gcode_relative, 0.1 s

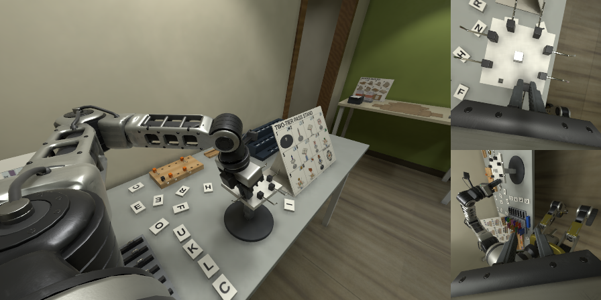R 304 -107 1132, -17 68 -71, 18 -68 -71, 36. L 390 306 937, 34 -1 -94, -1 -100 0, 13. Base. Head 48 29. Camera 101 68 1274, 58 65 -49, 74 -67 0

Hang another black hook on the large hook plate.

T2 G91 G1 X0.0 Y0.0 Z0.0 A0.0 B0.0 C0.0 S0.0
